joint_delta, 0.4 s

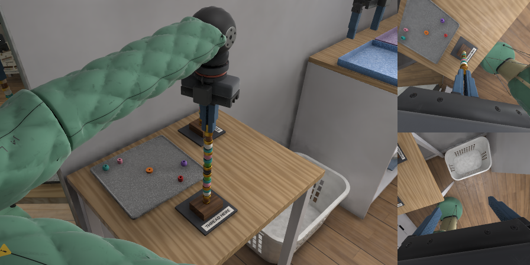R joints -9 123 27 112 -55 91 -146, 595 -441 363, 0 0 -100, 0 -100 0, 110. L joints 120 48 -95 123 116 -94 11, 576 143 279, 0 0 -100, -90 -43 0, 4. Torso joints 481. Base. Camera 106 528 712, 64 -49 -60, -60 -80 1

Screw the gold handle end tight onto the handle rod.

L462500544500488474146502 B500500500
